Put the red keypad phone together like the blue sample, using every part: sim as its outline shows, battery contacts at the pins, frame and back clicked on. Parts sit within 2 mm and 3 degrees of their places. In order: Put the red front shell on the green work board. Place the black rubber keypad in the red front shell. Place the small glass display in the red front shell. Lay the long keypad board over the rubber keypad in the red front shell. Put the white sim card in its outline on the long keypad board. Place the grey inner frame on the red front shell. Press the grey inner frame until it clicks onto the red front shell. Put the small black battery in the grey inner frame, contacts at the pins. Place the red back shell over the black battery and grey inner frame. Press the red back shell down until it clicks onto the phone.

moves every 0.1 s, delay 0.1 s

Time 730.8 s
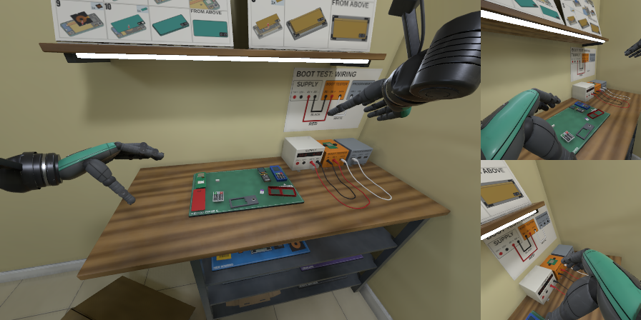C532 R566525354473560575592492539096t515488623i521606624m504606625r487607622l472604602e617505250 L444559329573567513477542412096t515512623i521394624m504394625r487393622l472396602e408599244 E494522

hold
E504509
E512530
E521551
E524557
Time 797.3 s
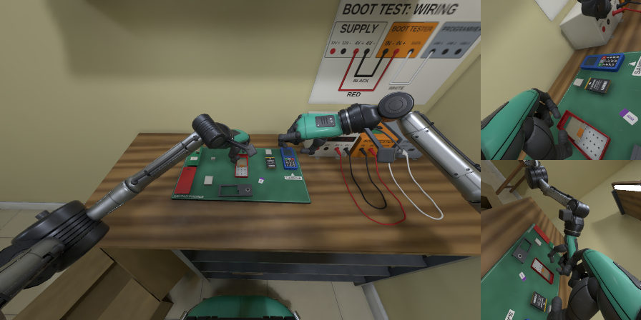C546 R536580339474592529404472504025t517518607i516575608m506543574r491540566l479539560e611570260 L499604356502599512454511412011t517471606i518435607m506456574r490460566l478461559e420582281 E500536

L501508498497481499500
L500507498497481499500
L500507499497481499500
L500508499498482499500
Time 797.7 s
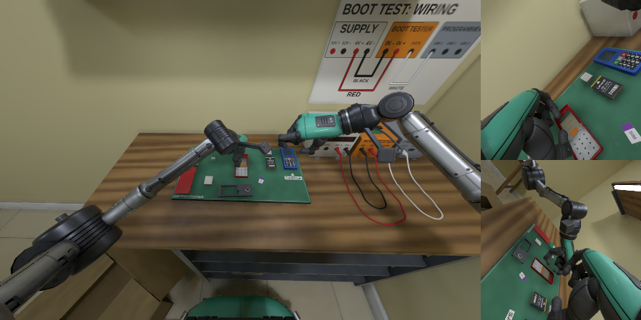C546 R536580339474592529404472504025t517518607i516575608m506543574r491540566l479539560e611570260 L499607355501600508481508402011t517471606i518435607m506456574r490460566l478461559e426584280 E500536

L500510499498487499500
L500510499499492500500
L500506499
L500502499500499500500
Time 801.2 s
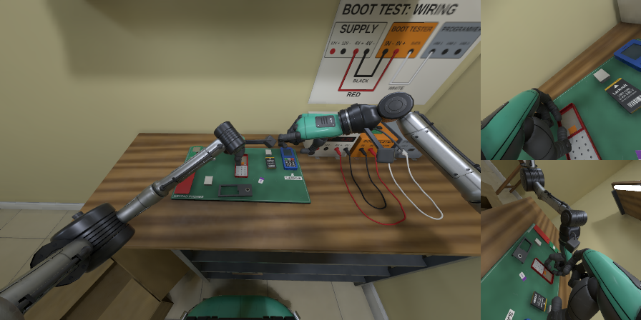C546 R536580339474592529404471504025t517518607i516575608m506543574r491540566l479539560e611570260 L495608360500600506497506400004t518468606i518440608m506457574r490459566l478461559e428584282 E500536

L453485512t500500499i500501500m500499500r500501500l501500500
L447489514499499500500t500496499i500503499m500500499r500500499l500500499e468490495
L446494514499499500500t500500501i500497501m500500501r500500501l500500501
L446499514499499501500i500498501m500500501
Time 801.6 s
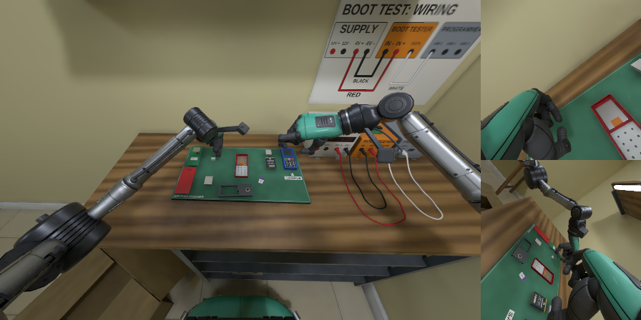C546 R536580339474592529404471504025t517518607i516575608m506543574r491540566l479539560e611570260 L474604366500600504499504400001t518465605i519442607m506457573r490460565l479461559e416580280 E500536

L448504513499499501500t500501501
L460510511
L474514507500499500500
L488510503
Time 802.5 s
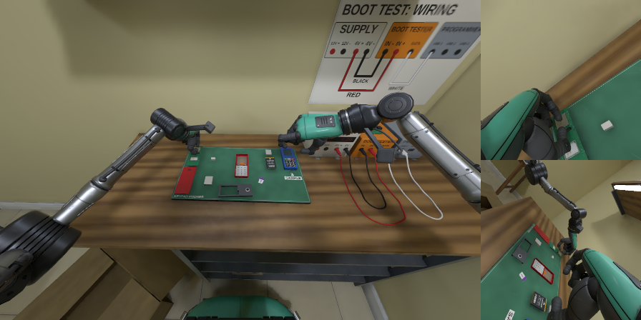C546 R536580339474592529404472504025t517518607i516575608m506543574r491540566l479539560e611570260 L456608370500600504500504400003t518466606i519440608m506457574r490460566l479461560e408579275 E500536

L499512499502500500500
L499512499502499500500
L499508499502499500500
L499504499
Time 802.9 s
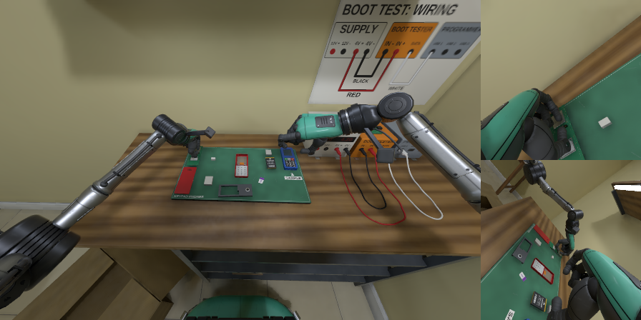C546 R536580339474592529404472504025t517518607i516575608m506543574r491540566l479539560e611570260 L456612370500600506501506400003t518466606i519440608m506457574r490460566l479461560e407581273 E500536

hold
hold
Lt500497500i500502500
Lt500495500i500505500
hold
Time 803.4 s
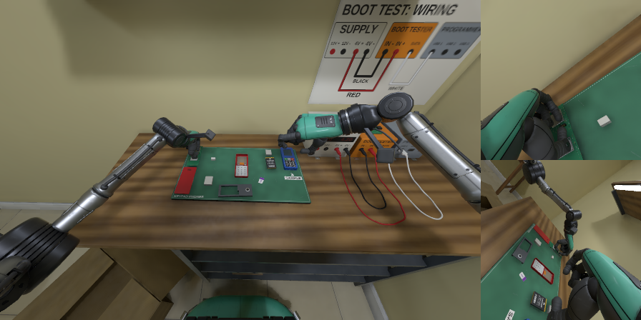C546 R536580339474592529404472504025t517518607i516575608m506543574r491540566l479539560e611570260 L455613370500600507501507400001t518465606i519441607m506457574r490460566l479461560e407581273 E500536

Lt500502500i500504501
Li501504500
Lt500502500i500501500
Lt500497499i500502499m500500499r500500499l500500499
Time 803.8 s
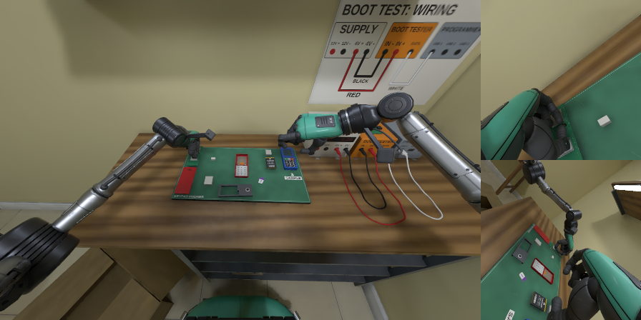C546 R536580339474592529404472504025t517518607i516575608m506543574r491540566l479539560e611570260 L455613370500600507501507400000t518465606i519447608m506457574r490460566l479461560e407581273 E500536

Lt500495498i500502499m500500497r500500497l500500497
hold
Li500502499m500500497r500500497l501500497
Lm500500497r500500497l501499498
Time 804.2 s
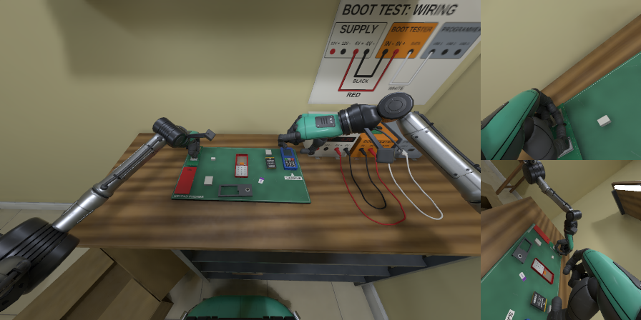C546 R536580339474592529404472504025t517518607i516575608m506543574r491540566l479539560e611570260 L455613370500600507501507400000t518463606i519448607m506456571r490460563l479461557e407581273 E500536

Lm500500497l501499498
Lt500497499m500500497r500500497l500500498
Lm500500497r500499498l500500498
hold
hold
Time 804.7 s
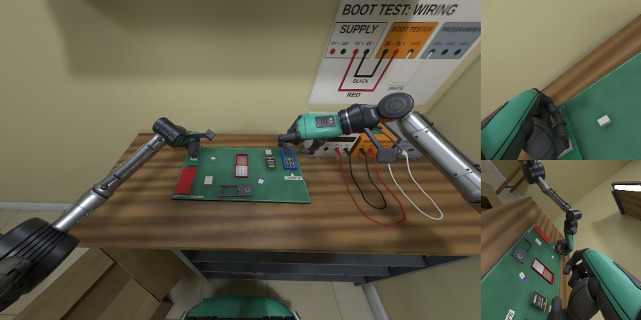C546 R536580339474592529404472504025t517518607i516575608m506543574r491540566l479539560e611570260 L455613370500600507501507400000t517462606i519448607m507456566r490459559l479460553e407581273 E500536

L500499500i500503499m500499499r499499499l500499499
L500497500
L500494500
L502490500
L508487497
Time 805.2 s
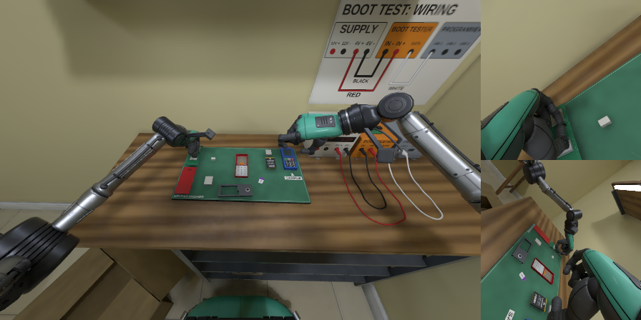C546 R536580339474592529404472504025t517518607i516575608m506543574r491540566l479539560e611570260 L455612370500600507501507400000t517462606i519448607m507455565r490458558l478459553e407581273 E500536

L518486495
L530488492499501501500
L540490490499501502500e518499513
L544492489
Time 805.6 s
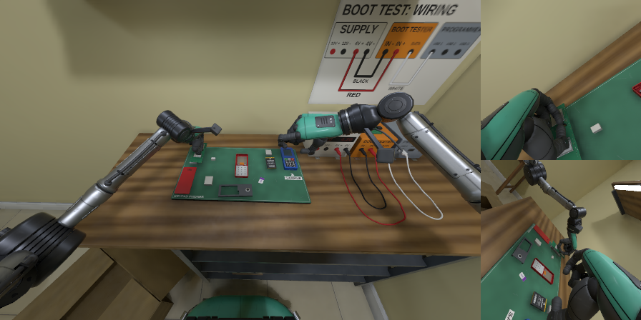C546 R536580339474592529404472504025t517518607i516575608m506543574r491540566l479539560e611570260 L467606367498600506500506400000t517462606i519448607m507455565r490458558l478459553e412581277 E500536

L545495489500501502500
L545498488499501502500
L545500488499501502500
L545502489
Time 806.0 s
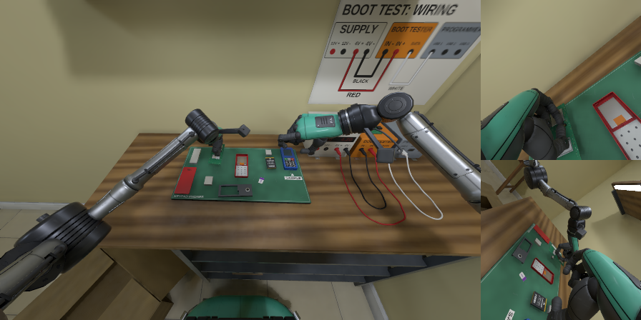C546 R536580339474592529404472504025t517518607i516575608m506543574r491540566l479539560e611570260 L483605363496600505499505400000t517462606i519448607m507455565r490458558l478459553e424582282 E500536

L543506489499501501500
L533510491
L521511494
L510508498
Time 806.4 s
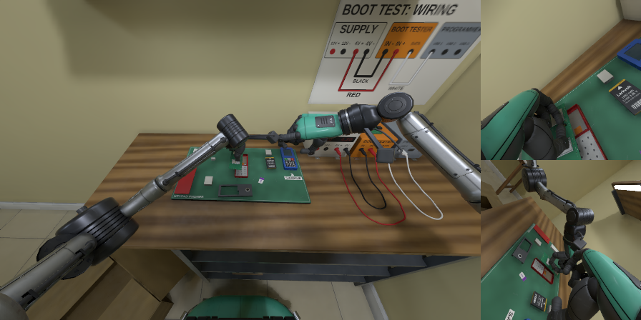C546 R536580339474592529404472504025t517518607i516575608m506543574r491540566l479539560e611570260 L499608359495600504498504400000t517462606i519448607m507455565r490458558l478459553e433583284 E500536

hold
hold
hold
R507500499500500498500 L500500499504497500500
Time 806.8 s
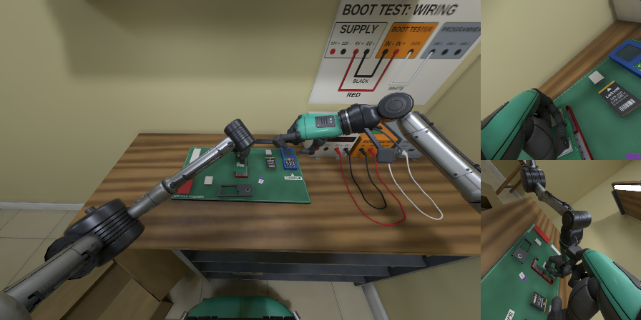C546 R536580339474592529404472504025t517518607i516575608m506543574r491540566l479539560e611570260 L500609359495600504498504400000t517462606i519448607m507455565r490458558l478459553e434583284 E500536

R514501498501500497500 L500501498507494500500
R521503497501500494500 L501505498506495500500e498503497
R524505495502499491500 L501507499504498501500
R525507494502499489500 L500506500
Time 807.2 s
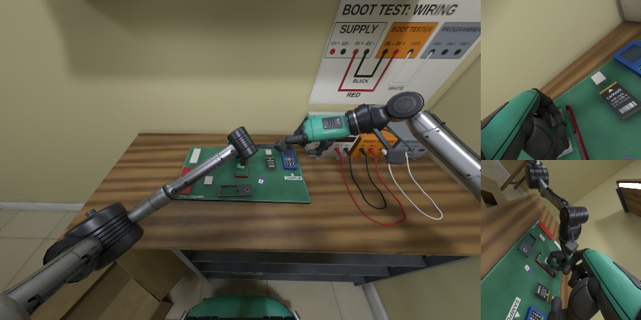C546 R544581338481594530402479504025t517518607i516575608m506543574r491540566l479539560e614567257 L501611359494599512503512401000t517462606i519448607m507455565r490458558l478459553e434584283 E500536

R525508494502499489500 L500504499
R525509493502500490500 L500502498498500500500
R523510493502500490500 L500501497497500500500
R519509494502500493500 L500501499495500500500
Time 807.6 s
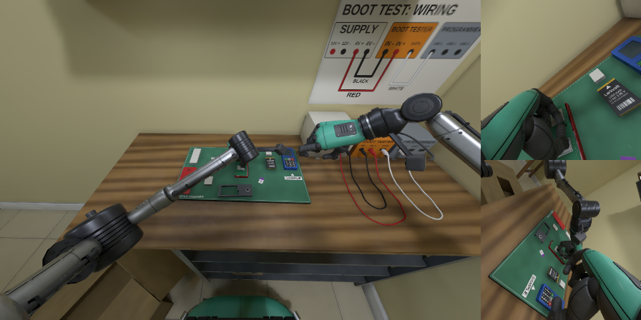C546 R554585336495594533400494503025t517518607i516575608m506543574r491540566l479539560e619562252 L501612358494599510503510401000t517462606i519448607m507455565r490458558l478459553e434585282 E500536

R514507495501499496500 L501502500495500500500
R508504497 L502502501496500500500
L502501501499500498500
L501500500500500494500
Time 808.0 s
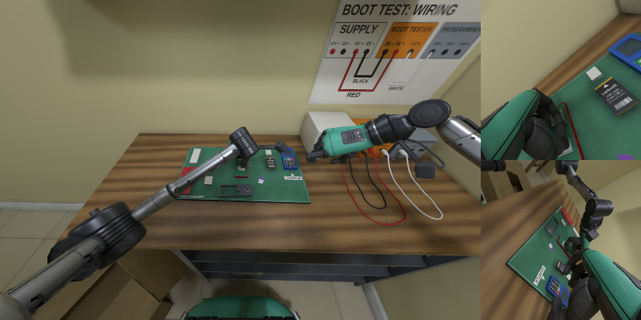C546 R558587335498594534400497502025t517518607i516575608m506543574r491540566l479539560e620560249 L501613358494600505503505400000t517462606i519448607m507455565r490458558l478459553e435584283 E500536

L499501499500500490500
L498502500500500491500
L498502500500500493500
hold
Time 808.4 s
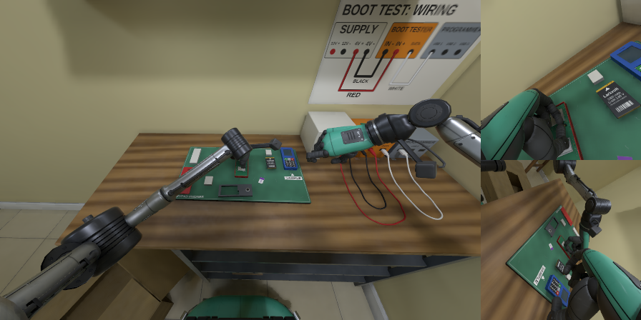C546 R558587335498594534400497502025t517518607i516575608m506543574r491540566l479539560e621560249 L502614358506600505504505400000t517462606i519448607m507455565r490458558l478459553e432587280 E500536

Lt501497500i501504498
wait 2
Lt500499499i500502498
Lt500500499i500500499
Lt500501500i500499500
L500499500t500502500i500498500
L500497500t500503500i499497500
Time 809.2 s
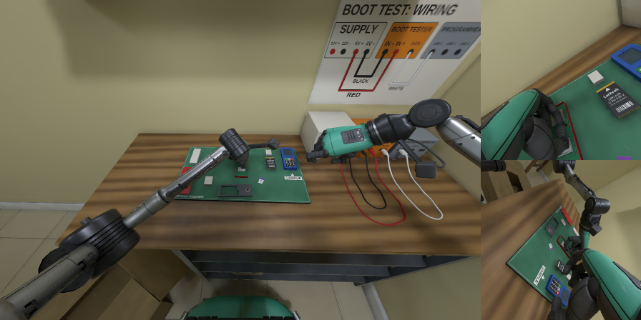C546 R558587335498594534400497502025t517518607i516575608m506543574r491540566l479539560e620561249 L501614358507600505504505400000t517463606i519447607m507455565r490458558l478459553e432587280 E500536

L500495500t500506500i499492500m500500502r500500502l500500502
L500492500t500510500i499488500m500499503r500502503
L501490499t499514501i498484500m500501506r501503504l501503503
L504488494499503501500t498514502i498484500m500501505r500502503l501502503
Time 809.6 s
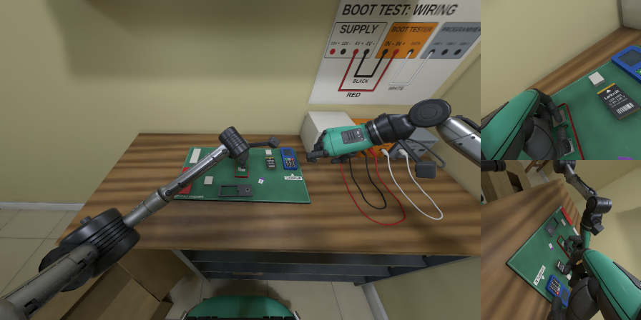C546 R558587335498594534400497502025t517518607i516575608m506543574r491540566l479539560e620560249 L501612358507600505504505400010t517471606i518437607m507455568r490460561l478459554e432586281 E500536

L508489488498506502500t499509501m500501505r500500502l500501504
L512491481497510502500t499505500r500500502
L515494476496514503500r500500502l500500502
L517498475495517504500t500501499r500500502l501500501
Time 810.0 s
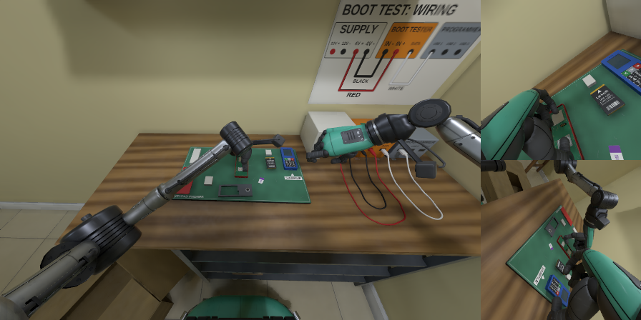C546 R558587335498594534400497502025t517518607i516575608m506543574r491540566l479539560e620561249 L506608351505600500490501400027t516483607i516424607m507456574r490461564l478461559e433586281 E500536

L517500475494517505500e502496504
L517503475494517504500r500499501e502497504
L516506476495516504500r500499501
L513509480496512503500
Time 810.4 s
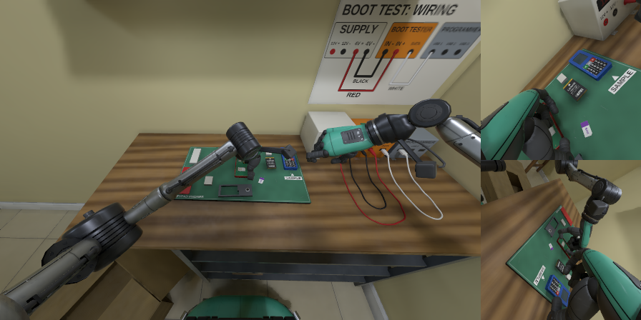C546 R558587335498594534400497502025t517518607i516575608m506543574r491540566l479539560e620561249 L512608341498600493470493405028t516483606i516424607m507456574r490460565l479461559e434585282 E500536

L509509486498507502500
L504507492
hold
hold
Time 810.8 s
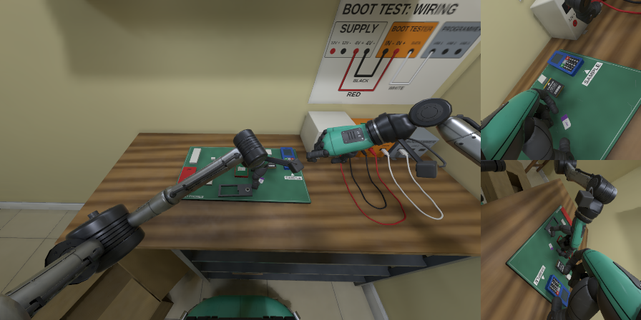C546 R558587334498594534400497502025t517518607i516575608m506543574r491540566l479539560e620560249 L515612336495599491461490408028t516483606i516424607m507456574r490460566l479461559e434586282 E500536

hold
L501504500499500499500
L501508499
L501509499500501499500
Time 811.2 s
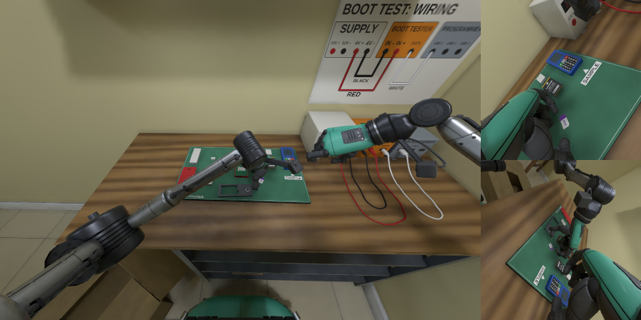C546 R558587334498594534400497502025t517518607i516575608m506543574r491540566l479539560e620560249 L515613336496599490461489408028t516483606i516424607m507456574r490460566l479461559e434586281 E500536

L500506499
L499503498500498500500
L499501496500496500500
L498501493500493500500
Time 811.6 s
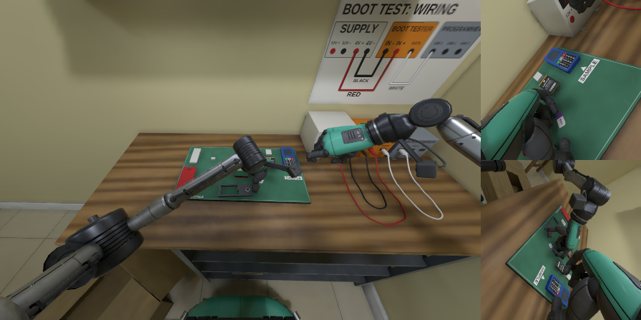C546 R558587334498594534400497502025t517518607i516575608m506543574r491540566l479539560e621560249 L515615335496599491463490408028t516483606i516423607m507456574r490460566l479461559e434587280 E500536

L498501490500490500500
L498500489500488500500
L498500488500487500500
L498500487500486500500
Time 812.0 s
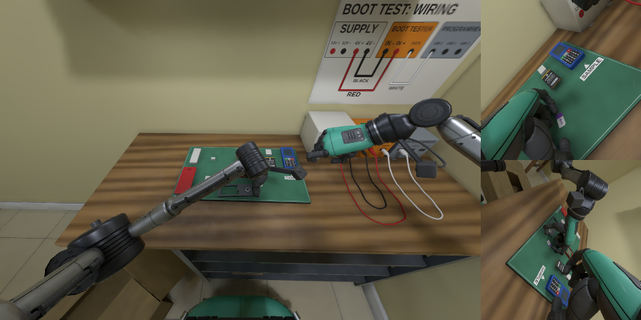C546 R558587334498594534400497502025t517518607i516575608m506543574r491540566l479539560e620560249 L514615330499600491481490402028t516483606i516423607m507456574r490460566l479461559e435589278 E500536

L499500487499486501500
L500501488499488501500
L501501488500490500500i499500501
L500501488500494500500
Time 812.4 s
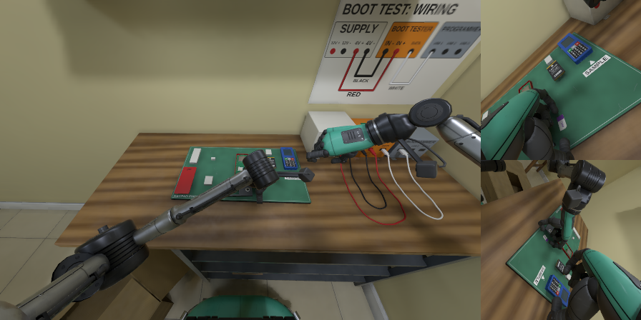C546 R558587334498594534400497502025t517518607i516575608m506543574r491540566l479539560e620560249 L515615326500600490496490401028t516483606i516423607m507456574r490460566l479461559e438592276 E500536

L500501488
L499501490i500501501
L499501491
hold
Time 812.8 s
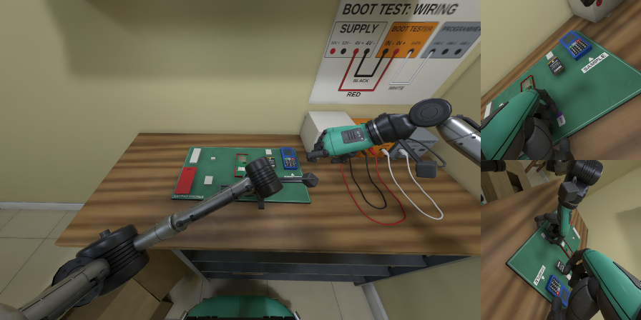C546 R558587334498594534400497502025t517518607i516575608m506543574r491540566l479539560e620560249 L515615322500600490498490400028t516483606i516423608m507456574r490460566l479461559e438593274 E500536

Li500502500
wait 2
L501501500
L502500499
L502500496
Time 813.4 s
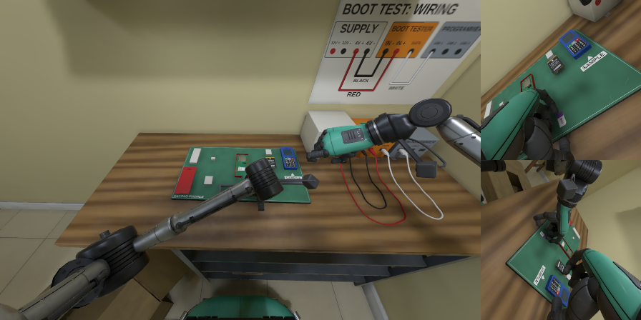C546 R558587334498594534400497502025t517518607i516575608m506543574r491540566l479539560e621560249 L515615322500600490498490401028t516483606i516424608m507456574r490460566l479461559e438593274 E500536

L501500493
L500500490e497500499
L499500490
L499500492
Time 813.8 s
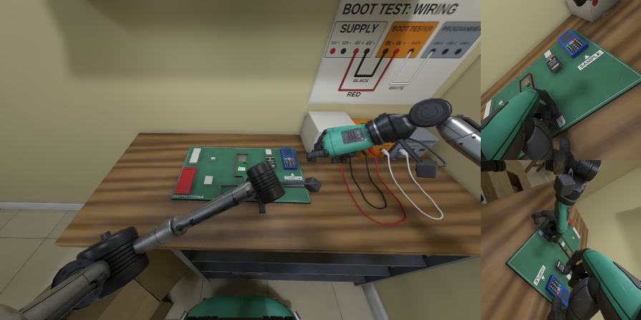C546 R558587335498594534400497502025t517518607i516575608m506543574r491540566l479539560e620560249 L515615318500600490498490401027t516483606i516424608m507456574r490460566l479461559e437593274 E500536

L500500493
hold
Li500499500
hold
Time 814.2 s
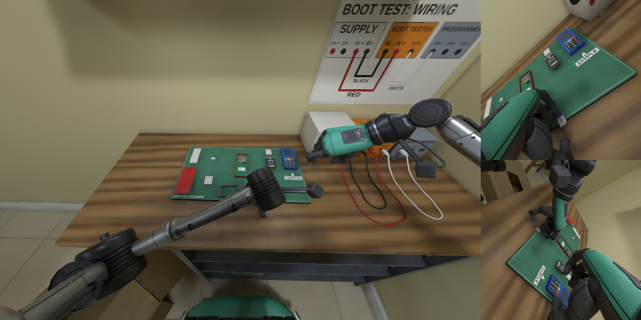C546 R558587335498594534400497502025t517518607i516575608m506543574r491540566l479539560e620560249 L515615316500599490498490401027t516483606i516424608m507456574r490460566l479461559e437594273 E500536

hold
L500500499
L500500498
L500500497
L500500497
hold
